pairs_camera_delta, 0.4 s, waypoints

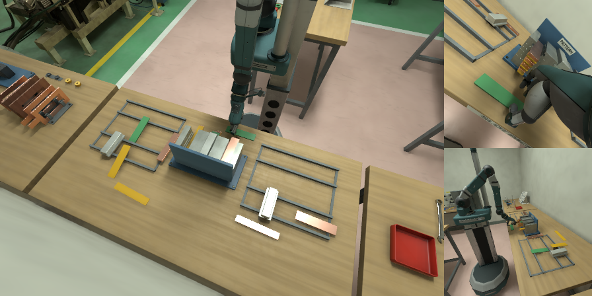R 69 -89 986, 7 51 86, -37 81 -46, 28, tips 16 17 107, 16 77 108, 6 44 74. Base. Camera 842, -1 -50 -87

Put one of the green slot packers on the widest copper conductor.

position x=-3 y=+19 z=+33 rotation rx=-0.4 ry=-0.1 rz=+0.2 thumb thumb_x=+0 thumb_y=+0 thumb_z=+0 index index_x=+0 index_y=+0 index_z=+0 middle middle_x=+0 middle_y=+0 middle_z=+0 | base forward=+0 left=+0 turn_left=+0.0
